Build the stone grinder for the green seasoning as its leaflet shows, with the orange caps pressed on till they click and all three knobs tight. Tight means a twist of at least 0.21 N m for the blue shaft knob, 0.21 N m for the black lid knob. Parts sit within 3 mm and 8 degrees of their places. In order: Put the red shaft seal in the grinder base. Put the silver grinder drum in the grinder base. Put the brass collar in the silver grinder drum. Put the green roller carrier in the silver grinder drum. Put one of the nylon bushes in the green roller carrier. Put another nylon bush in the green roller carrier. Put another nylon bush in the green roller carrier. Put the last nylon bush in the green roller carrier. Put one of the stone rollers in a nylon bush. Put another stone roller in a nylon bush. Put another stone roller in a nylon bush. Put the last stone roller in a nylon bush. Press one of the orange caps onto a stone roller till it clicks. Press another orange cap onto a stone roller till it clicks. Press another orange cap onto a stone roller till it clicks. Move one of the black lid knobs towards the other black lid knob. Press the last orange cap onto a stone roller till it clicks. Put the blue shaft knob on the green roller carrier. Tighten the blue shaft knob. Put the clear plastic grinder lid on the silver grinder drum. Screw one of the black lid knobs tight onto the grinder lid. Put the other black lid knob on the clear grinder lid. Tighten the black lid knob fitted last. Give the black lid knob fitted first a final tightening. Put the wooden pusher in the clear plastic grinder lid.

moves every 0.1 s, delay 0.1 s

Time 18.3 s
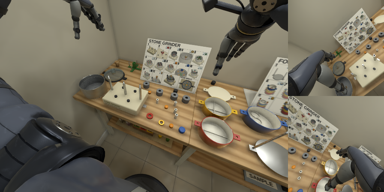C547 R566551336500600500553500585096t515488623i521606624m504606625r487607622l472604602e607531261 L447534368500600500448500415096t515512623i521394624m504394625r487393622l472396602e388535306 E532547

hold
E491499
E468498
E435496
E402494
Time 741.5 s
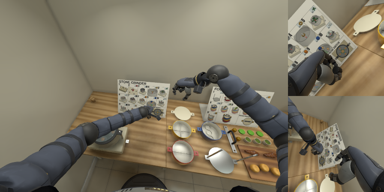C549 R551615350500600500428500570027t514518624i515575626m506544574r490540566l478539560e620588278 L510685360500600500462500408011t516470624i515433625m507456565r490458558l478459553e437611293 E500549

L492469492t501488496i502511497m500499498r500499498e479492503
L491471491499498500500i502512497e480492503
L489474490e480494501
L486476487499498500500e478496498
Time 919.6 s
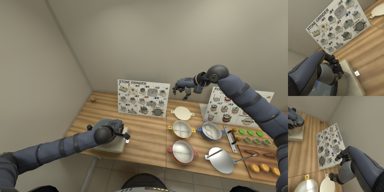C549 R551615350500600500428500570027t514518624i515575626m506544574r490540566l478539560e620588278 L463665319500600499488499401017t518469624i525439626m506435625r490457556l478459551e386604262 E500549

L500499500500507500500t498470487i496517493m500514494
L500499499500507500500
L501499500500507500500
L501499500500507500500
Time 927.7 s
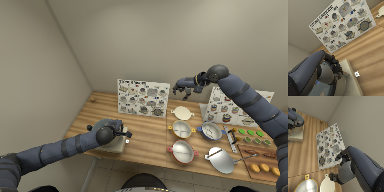C549 R551614350500600500428500570027t514518624i515575626m506544574r490540566l478539560e619588278 L463665319501600499497499400017t516469624i525439625m505434625r490458556l478458551e388607262 E500549

L500500500500507500500
L500500500500507500500
L500500500500507500500
L500500499500507500500t500469486i496517493m501514494r500499499
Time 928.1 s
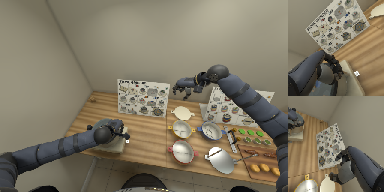C549 R551614350500600500428500570027t514518624i515575626m506544574r490540566l478539560e620588278 L463665319500600499487499401017t518469624i525439625m505435624r490458556l478458551e386604262 E500549

L500500499500507500500
L500500500500507500500
L500500500500507500500t498470487i497518493
L500500500500507500500
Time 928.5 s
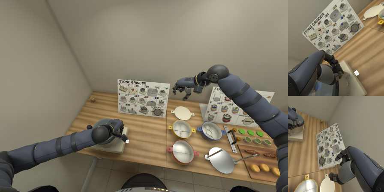C549 R551614350500600500428500570027t514518624i515575626m506544574r490540566l478539560e620588278 L463665319500600499476499403017t520469624i523438626m506436624r490457556l478458551e384602262 E500549

L500500500500506500500
L500500500500504500500t496470487
L500500500500503500500
L500500500500503500500
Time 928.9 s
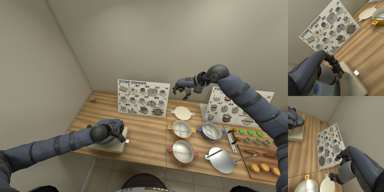C549 R551614350500600500428500570027t514518624i515575626m506544574r490540566l478539560e620588278 L463665319500600499469500405017t520469624i523438626m506436624r490457556l478458551e383600263 E500549

L500500500500503500500t494470486
L500500500500503500500
L500500500500503500500
hold
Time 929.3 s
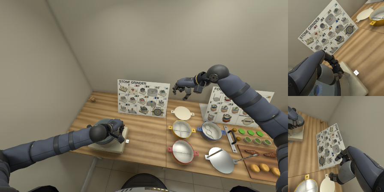C549 R551614350500600500428500570027t514518624i515575626m506544574r490540566l478539560e620588278 L463665319500600499466500406017t519469624i523439625m506436624r490457556l478458551e382600263 E500549

L500499500500502500500
L500499500500503500500t494470487m500513495
L500499500500503500500
L500499500500503500500
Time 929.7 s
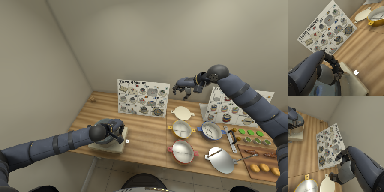C549 R551614350500600500428500570027t514518624i515575626m506544574r490540566l478539560e620588278 L463665319500600499463500407017t518469624i523439625m506435625r490457556l478458551e382599263 E500549

L500500500500504500500
L500500501500506500500
L500500501500507500500t494470487i498517494m500514494
L499500501500507500500
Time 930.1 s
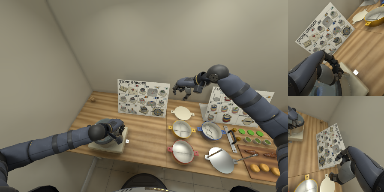C549 R551614350500600500428500570027t514518624i515575626m506544574r490540566l478539560e620588278 L463665319500600499458500409017t517469624i523439625m506435625r490457556l478458551e381598263 E500549

L500499501500507500500
L500499501500507500500e497491505
L499500501500508500500
L499499501500508500500t494469486i497514494
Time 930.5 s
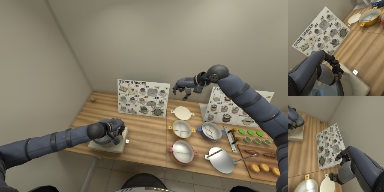C549 R551615350500600500428500570027t514518624i515575626m506544574r490540566l478539560e620588278 L463665319500600499448500415017t517470624i524440625m506435625r490457556l478458551e380595265 E500549

L499499501500506500500
L500500501500504500500
L499499501500503500500
L499499501500503500500
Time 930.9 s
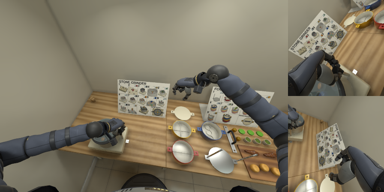C549 R551615350500600500428500570027t514518624i515575626m506544574r490540566l478539560e619588278 L463665319500600499442500418017t516469624i524440625m506435625r490457556l478458551e379593266 E500549

L500499502500503500500
L500499502500503500500
L499499502500504500500
L500499502500506500500
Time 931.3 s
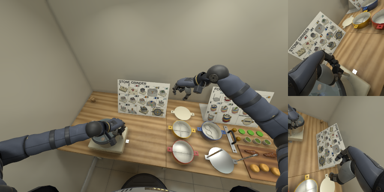C549 R551615350500600500428500570027t514518624i515575626m506544574r490540566l478539560e620588278 L463665319500600499439499421017t516469624i524440625m506435625r490457556l478458551e379593266 E500549

L500499502500507500500
L500499502500507500500
L500499502500506500500
hold
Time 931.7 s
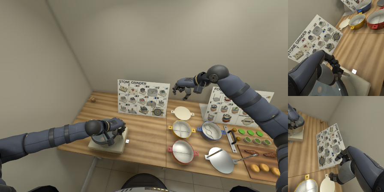C549 R551615350500600500428500570027t514518624i515575626m506544574r490540566l478539560e620588278 L463665319500600499433499426017t516469624i524440625m506435625r490457556l478458551e379591267 E500549

L500499502501502500500t493470487
hold
hold
L500500501500500500500
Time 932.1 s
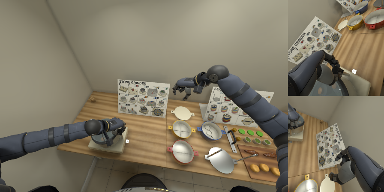C549 R551615350500600500428500570027t514518624i515575626m506544574r490540566l478539560e620588278 L463665319500600499431500428017t515470624i524440625m506435625r490457556l478458551e379590268 E500549

hold
hold
hold
Lt496479492i499509497m500510496
Lt499495498i500502499m500503499
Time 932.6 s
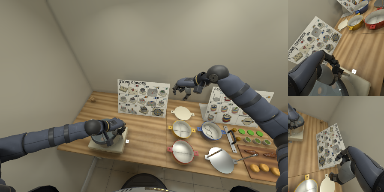C549 R551615350500600500428500570027t514518624i515575626m506544574r490540566l478539560e620588278 L463665319500600499431500428017t515470624i524440625m506435625r490457556l478458551e379590267 E500549

Lt500501500i500499500m500499500
Lt500502500i499497500m500498500
Lt499503500i499496500m500496500
Lt499505500i500493500m500495500r500500501l500500501
Lt499508500i500490500m500493500r500500503l501502503
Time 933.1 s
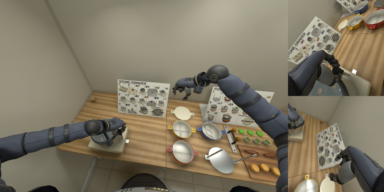C549 R551615350500600500428500570027t514518624i515575626m506544574r490540566l478539560e620588278 L463665319500600499431500428023t516473624i523437625m506432625r490457556l478458551e379590267 E500549

Lm501496500r500501504l501502505
L500500499t500503500r500502506l500501504
Lr500500504l500501502
Lr500499503l500500502
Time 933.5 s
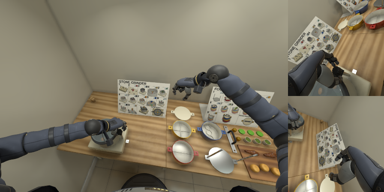C549 R551615350500600500428500570027t514518624i515575626m506544574r490540566l478539560e620588278 L463665319500600499431500428038t515480624i523428625m506427625r490459562l478460556e379590267 E500549

Li500499500r500500502
L500500500500498500500r500500502l500500502
L500500501500491500500l500500502
L500500501500485500500r500501501
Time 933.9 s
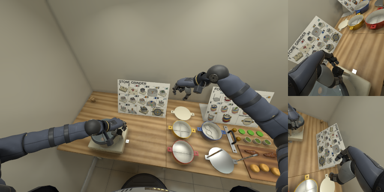C549 R551615350500600500428500570027t514518624i515575626m506544574r490540566l478539560e620588278 L463665319500600499435500424039t515480624i523427625m507427625r490458565l478461558e379592266 E500549

L500500500500483500500r500501501
L501499500500482500500
L500499500500482500500
L500500500500482500500r500500501
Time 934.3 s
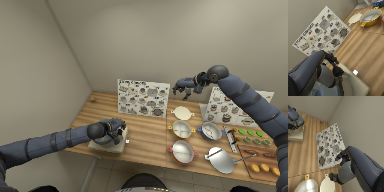C549 R551615350500600500428500570027t514518624i515575626m506544574r490540566l478539560e620588278 L463665319501600499454499411039t515480624i523426625m507427625r490459565l478460559e381596264 E500549

L500500500500482500500
L500500500500482501500
L501500499500482501500
L501500499500482500500e511513501
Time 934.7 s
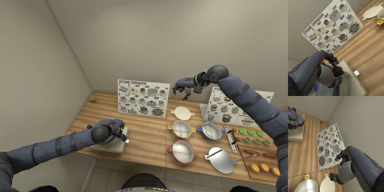C549 R551615350500600500428500570027t514518624i515575626m506544574r490540566l478539560e620588278 L463665319501600499484499401039t515480624i523426625m507427625r490459566l478460559e386604262 E500549

L500500500500482500500
L500500501500485501500
L500501500500492501500
hold
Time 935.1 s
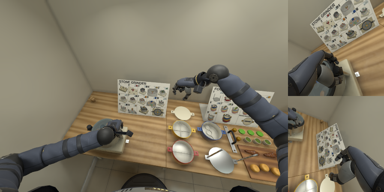C549 R551614350500600500428500570027t514518624i515575626m506544574r490540566l478539560e620588278 L463665319501600499504499400039t515480624i523426625m507427625r490459566l478460559e389608262 E500549

L500500499500500500500
hold
Lt500495500i500504500m500504500
hold
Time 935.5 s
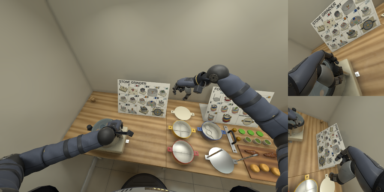C549 R551614350500600500428500570027t514518624i515575626m506544574r490540566l478539560e620588278 L463665319501600499505499400038t515480624i523427625m507427625r490459566l478460559e390608262 E500549

Li500504500m500504500
Lt500497500i500504500m500504500
Lt500497500i500504500m500504500
Lt500497500i500504500m499500500
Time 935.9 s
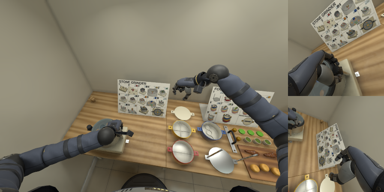C549 R551614350500600500428500570027t514518624i515575626m506544574r490540566l478539560e620588278 L463665319501600499505499400028t515475624i523432625m507432625r490459566l478460559e390608262 E500549

L500500500t500496500i500504500m500499500
Li500504500
Lt500496500i500499500
Lt501494499i500503499m500504499r500500499
Lt501487496i499507498m499508498r500500497l501500498
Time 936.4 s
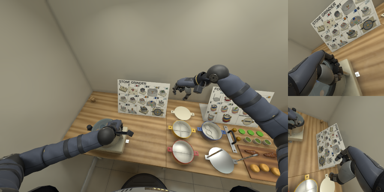C549 R551614350500600500428500570027t514518624i515575626m506544574r490540566l478539560e620588278 L463665319501600499505499400023t515471624i524435625m507431625r490459566l478460559e390608262 E500549

Lt501486495i499508497m499508497
Lt502483494i499509497m500508497r500500497l501500497
Lt502480493i498510497m500509496r500500497
Lt502479493i498510497m500509497r500500497l500500498
Lt502479493i498511497m500510497r500500497l500500498
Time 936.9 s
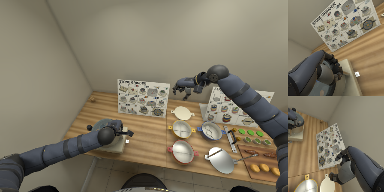C549 R551614350500600500428500570027t514518624i515575626m506544574r490540566l478539560e620588278 L463665319501600499505499400019t515470624i524436625m506433625r490460562l479460556e390608262 E500549

Lr500500497l500499498
Ll500499498
Lr500499497l500499498
hold
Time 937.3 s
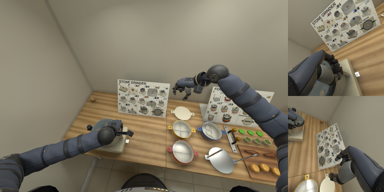C549 R551614350500600500428500570027t514518624i515575626m506544574r490540566l478539560e620588278 L463665319501600499505499400019t515470624i524437625m506433625r490460559l479459553e390608262 E500549

hold
L500500500500503500500r500499499l500499499
L500500500500505500500
L500499500500506500500
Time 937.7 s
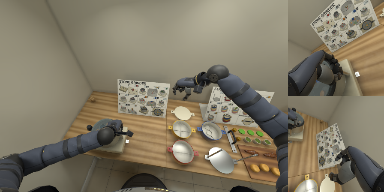C549 R551614350500600500428500570027t514518624i515575626m506544574r490540566l478539560e620588278 L463665319500600499501499400019t515470624i523437625m506434625r490458556l478458551e389608262 E500549

L500499500500507500500r499499499
L500500500500507500500t502475491i498513496m499511496
L500500500500507500500t501472489i498514495m499512495
L500500500500507500500t501469487i498516494m500514494
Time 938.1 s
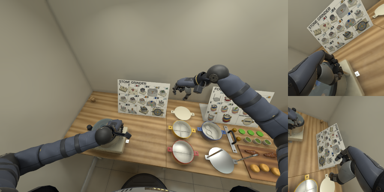C549 R551614350500600500428500570027t514518624i515575626m506544574r490540566l478539560e620588278 L463665319500600499492499400019t517470624i523437625m506434625r490457556l478458551e387606262 E500549

L500500500500507500500
L500500500500507500500
L500500500500507500500i497514495
L500500500500507500500
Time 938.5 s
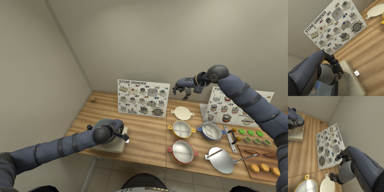C549 R551614350500600500428500570027t514518624i515575626m506544574r490540566l478539560e620588278 L463665319500600499480499402017t518469624i524438625m506434625r490457556l478458551e385603262 E500549

L500499500500507500500
L500499501500507500500
L500500501500507499500t497471487i498515494
L500500500500507499500
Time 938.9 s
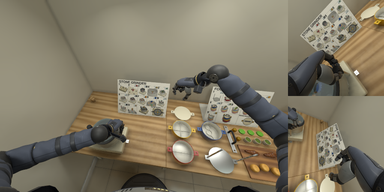C549 R551614350500600500428500570027t514518624i515575626m506544574r490540566l478539560e620588278 L463665319500600499472499404017t519469624i523438625m506435625r490457556l478458551e384602262 E500549

L500499500500507500500
L501499501500505500500
L501500501500504500500t494471487i498515495m500512495
L501499500500503500500
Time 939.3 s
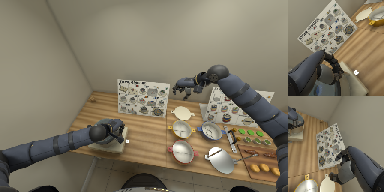C549 R551614350500600500428500570027t514518624i515575626m506544574r490540566l478539560e620588278 L463665319500600499464499407017t520468624i523438624m506435624r490457556l478458551e382599263 E500549

L500499500500503500500
L500500501500503500500
L500500501500503500500t493471487
L500499501500503500500
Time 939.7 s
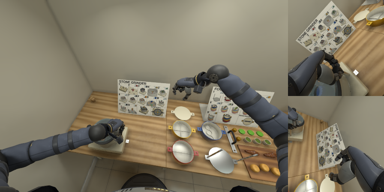C549 R551614350500600500428500570027t514518624i515575626m506544574r490540566l478539560e620588278 L463665319500600499461499408017t519468624i523438625m506435624r490457556l478458551e382599263 E500549

L500499501500503500500
hold
L500499501500503500500t492471487i499513495
L500499501500503500500
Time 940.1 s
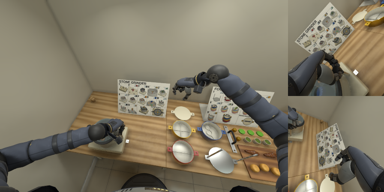C549 R551614350500600500428500570027t514518624i515575626m506544574r490540566l478539560e620588278 L463665319500600499458499409017t519468624i523438625m506435625r490457556l478458551e382598263 E500549

L500499501500503500500
L500499501500505500500
L500500501500507500500t491471487i497511496
L500500501500507500500
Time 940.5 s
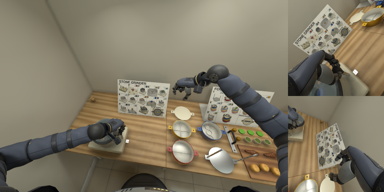C549 R551614350500600500428500570027t514518624i515575626m506544574r490540566l478539560e620588278 L463665319500600499453499412016t518468624i525439624m506435625r490457556l478458551e381597264 E500549

L500499502500507500500
L500499502500508500500e497491506
L500499502500508500500
L500499502500507500500
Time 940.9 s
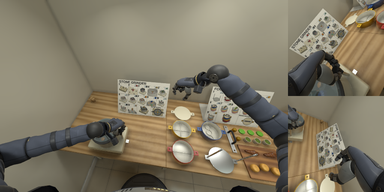C549 R551614350500600500428500570027t514518624i515575626m506544574r490540566l478539560e620588278 L463665319500600499444499417017t517468624i523439624m506434625r490457556l478458551e380595265 E500549

L500499502500507500500
L500499502501508500500
L500499503501508500500
L500499503500508500500
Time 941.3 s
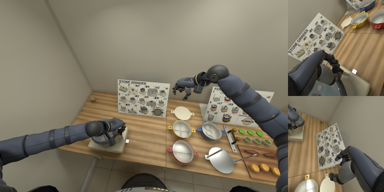C549 R551614350500600500428500570027t514518624i515575626m506544574r490540566l478539560e620588278 L463665319500600499436500423017t517468624i523439624m506434625r490457556l478458551e379592266 E500549

L500499503500507500500
Lt491471487
L500499503500502500500
hold
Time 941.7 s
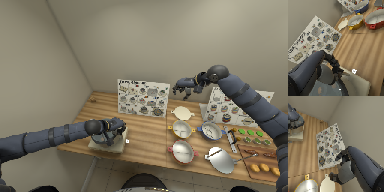C549 R551614350500600500428500570027t514518624i515575626m506544574r490540566l478539560e620588278 L463665319500600499431499428017t517469624i523439624m506434625r490457556l478458551e379591268 E500549

L500500501500500500500
hold
L500500501
hold
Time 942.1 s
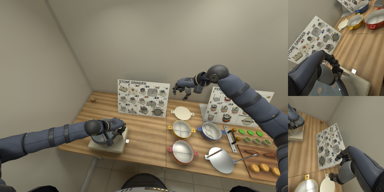C549 R551614350500600500428500570027t514518624i515575626m506544574r490540566l478539560e620588278 L463665319500600499431499427017t515468624i523440624m506434625r490457556l478458551e379591267 E500549

hold
L500500500500500500500
hold
hold
L500500501
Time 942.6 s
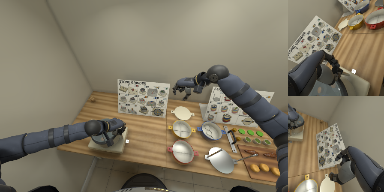C549 R551614350500600500428500570027t514518624i515575626m506544574r490540566l478539560e620588278 L463665319500600499432499427017t515468624i523440624m506433625r490457556l478458551e379591267 E500549

Lt496481493i499507498m500510497
Lt498495499i500502500m500502500
Lt500501500i500499500m500499500
Lt499502500i500498500m500498500
Lt499502500i500496500m500496500
Lt499506500i500494500m500494500r500500501l500500501
Lt499509500i500492501m500494500r500500503l501502503
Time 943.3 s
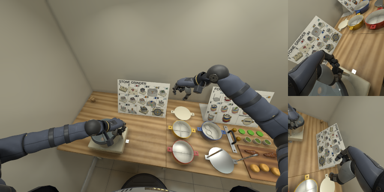C549 R551615350500600500428500570027t514518624i515575626m506544574r490540566l478539560e620588278 L463665319500600499432499427024t515472624i524436625m506430625r490457556l478458551e379591267 E500549

Li500493501m500498500r500501503l501503504
Lt500504500i500495500r500502506l500501504
Lt500501500r500501504l500500503
Lr500500504l500500503
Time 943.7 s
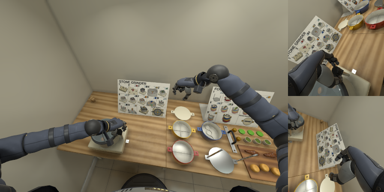C549 R551615350500600500428500570027t514518624i515575626m506544574r490540566l478539560e620588278 L463665319500600499431499427038t514480624i524428625m506426625r490459560l478460555e379591267 E500549

Lr500500502
L500500500500498500500r500500502l500500502
L500500500500492500500r500500502
L500500500500485500500l501500501
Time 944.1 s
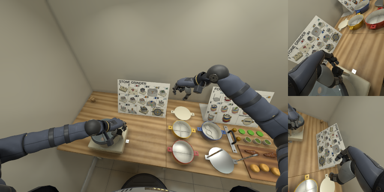C549 R551615350500600500428500570027t514518624i515575626m506544574r490540566l478539560e620588278 L463665319500600499432499426038t514480624i524427625m506427625r490459564l478460558e379591267 E500549

L500500501500482500500r500501501
L501499500500482500500
L501499500500483500500
L500500500501483500500
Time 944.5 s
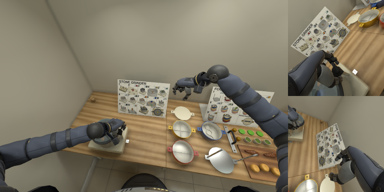C549 R551614350500600500428500570027t514518624i515575626m506544574r490540566l478539560e620588278 L463665319501600499455499411038t514480624i524427625m506427625r490460566l479460559e381598263 E500549

L500500501501482501500
L500500501500482501500
L501500500500483500500
L501500499500483500500e511512500
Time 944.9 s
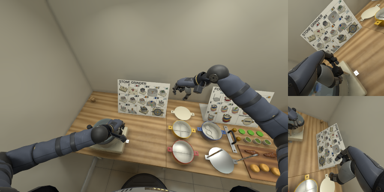C549 R551615350500600500428500570027t514518624i515575626m506544574r490540566l478539560e620588278 L463665319501600499480499402038t514480624i524427625m506427625r490460566l479460559e386604261 E500549

L500500500500482500500e512512502
L500500500500485500500
L500500500500492501500
hold
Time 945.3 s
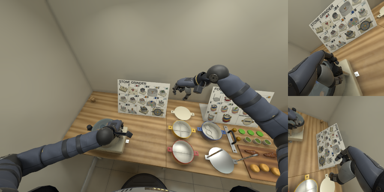C549 R551615350500600500428500570027t514518624i515575626m506544574r490540566l478539560e620588278 L463665319501600499502499400038t514480624i524427625m506427625r490460566l479460559e389608262 E500549

hold
L500500500500500500500t501498500m500502500
Lt501495500i500504500m500505500
Lm500505500
